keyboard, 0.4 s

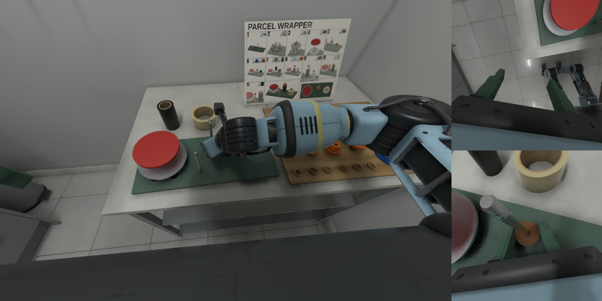R -45 407 320, -38 78 51, 80 0 60, 43. L -343 200 106, 3 99 10, 95 0 -31, 80. Base. Head -5 54. Camera 442, 0 81 58, 100 0 0

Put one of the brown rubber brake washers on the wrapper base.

R> f1 x6
